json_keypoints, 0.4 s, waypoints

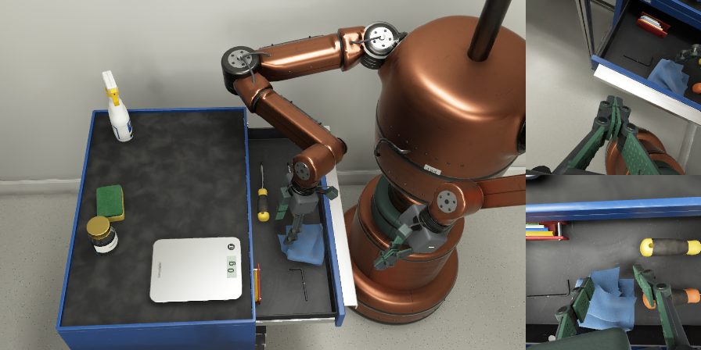R 549 -157 63, 17 -10 -98, -52 -85 0, 71. L 515 115 163, 36 -25 -90, -57 -82 0, 0. Camera 1183 295 1369, -45 -38 -81, -67 74 2
{"right": {"points": [528.5, -144.6, 180.4, 572.9, -118.4, 62.9, 525.7, -195.9, 62.8]}, "left": {"points": [472.2, 145.2, 271.3, 509.7, 107.2, 163.3, 521.0, 123.7, 163.3]}}

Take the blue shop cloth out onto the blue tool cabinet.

{"right": {"points": [541.6, -141.6, 179.7, 592.3, -134.5, 62.0, 519.5, -188.7, 62.4]}, "left": {"points": [472.4, 145.2, 271.2, 509.8, 107.2, 163.2, 521.1, 123.7, 163.2]}}
